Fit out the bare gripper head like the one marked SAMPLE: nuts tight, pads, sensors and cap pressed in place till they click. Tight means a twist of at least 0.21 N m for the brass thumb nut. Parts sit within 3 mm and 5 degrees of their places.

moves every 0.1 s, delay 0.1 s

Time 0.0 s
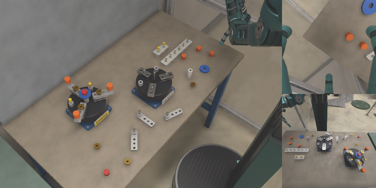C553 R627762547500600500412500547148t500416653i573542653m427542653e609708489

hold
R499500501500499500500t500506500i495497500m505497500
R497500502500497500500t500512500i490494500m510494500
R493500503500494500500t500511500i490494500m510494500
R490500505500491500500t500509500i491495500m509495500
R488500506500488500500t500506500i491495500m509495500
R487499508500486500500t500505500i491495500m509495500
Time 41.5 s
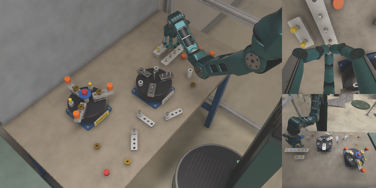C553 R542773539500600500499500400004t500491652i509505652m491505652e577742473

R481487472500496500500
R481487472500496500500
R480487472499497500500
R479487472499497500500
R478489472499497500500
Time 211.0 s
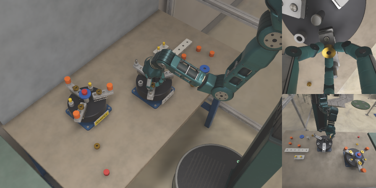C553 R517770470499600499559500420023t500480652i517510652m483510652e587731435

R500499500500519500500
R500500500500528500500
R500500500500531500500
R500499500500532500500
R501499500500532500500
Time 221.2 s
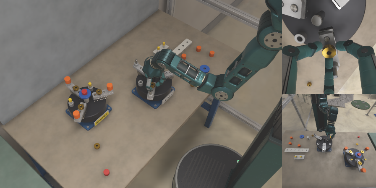C553 R517770470499600499559500419031t500476653i521512653m479512653e587731435

Rt500505500i495497500m505497500
Rt500501499i498499499m502499499
Rt500504498i494496497m506496497
Rt500507497i490494495m510494495
hold
R500500500
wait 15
R500500500500507500500
R500500500500519500500
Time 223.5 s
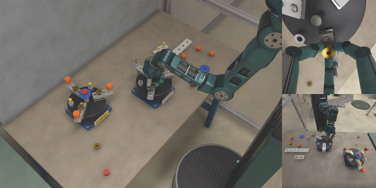C553 R517770470499600499559500419023t500480652i517510653m482510653e587731435

R500500499500528500500
R500500500500532500500
R500500500500532500500
R500500500500532499500
R499500500500525499500
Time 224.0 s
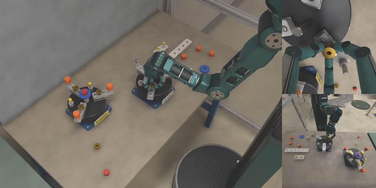C553 R517770470498600499511500401023t500480652i517510653m482510653e582730435

R499500500500512500500
R500500500500503500500
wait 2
Rt500503499i496497498m504497498
Rt500501500i499500500m500500501
Rt500499500i501500500m499500500
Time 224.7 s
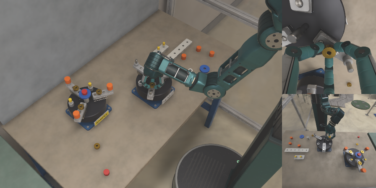C553 R517770470498600500494500400025t500480653i518510653m481511653e578728435

Rt500498500i501501500m499501500
Rt500498499i502501499m498501499
Rt500497500i502501500m498501500
Rt500498500i502501500m498501500
Ri502501500
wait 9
R500500500500498500500t500499500
R500500500500496500500
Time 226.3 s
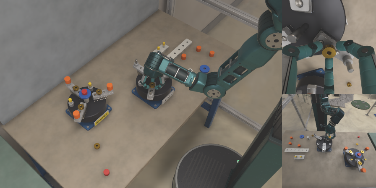C553 R517770470499600500494500400032t500476653i521512653m479512653e578728435

R500500500500493500500
R500499500500490500500
R500499500500487500500
R500500500501485500500
R500500500501484500500
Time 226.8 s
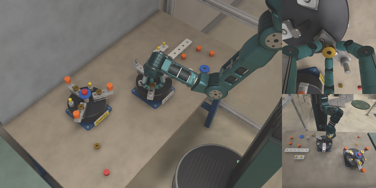C553 R517770470499600499511500401032t500475653i521512653m479512653e580729435

R500500499500484500500
R500499500500484499500
R500499500500485500500
R500500500500486500500
R500500500500488500500
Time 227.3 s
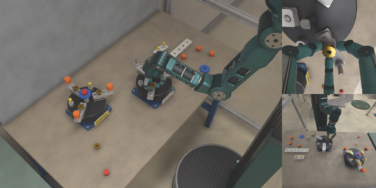C553 R517770469499600500539500408032t500475653i521512653m479512653e584730435

R500500500500491500500
R500500500500494500500
hold
hold
hold
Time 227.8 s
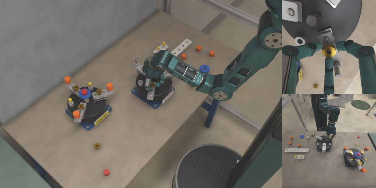C553 R517770469500600500550500413032t500475653i521512653m479512653e586731434

Rt500505500i495497500m506497500
hold
Rt500505500i495497500m506497499
Rt500501500i498499499m502499499
Rt500505497i492496496m508495496
Rt500510495i486492493m514492493
Rt500514493i482490490m518490490
Rt500513494
R500499500500507500500
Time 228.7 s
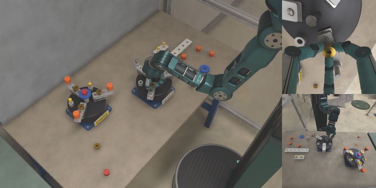C553 R517770469500600500550500413022t500480652i517510652m484509653e586731434

R500499500500520500500
R500499500500530500500
R501499500500533500500
R501499500500534500500
R501499500500534499500
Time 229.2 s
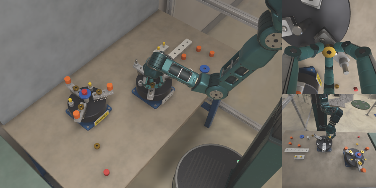C553 R517770469499600500509500400022t500480652i517510652m484509652e581729435

R500499500500533499500
R501499500500533500500
R501499500500526500500
R501499500500513499500
hold
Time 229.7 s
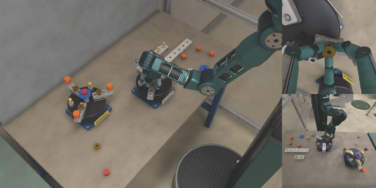C553 R517770470500600500457500410022t500480652i517510652m484509652e572726437

R501499500500500500500
hold
Rt500506497i492495496m508495496
Rt500499500i499500500m501500500
Ri501500500m499500500
Rt500499500i501501500m499501500
Rt500498500i502501500m499501500
Rt500497500m498501500
Rt500498500i502501500m498501499
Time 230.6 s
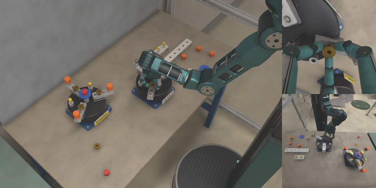C553 R517770470500600500456500410028t500477652i519511653m481511653e572725437

Rt500500499
Rt500501500m498501500
Rt500499500
R500500500500492500500t500499501
R500500500500478500500
R500500500500465500500i501500500
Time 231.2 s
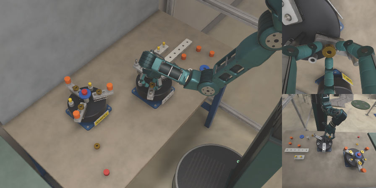C553 R517770470500600500464500407032t500476652i521512653m479512653e572726437

R500500500500455500500
R500500500500451500500
R501500500500452501500
R501499500500463501500
R501499500500482501500
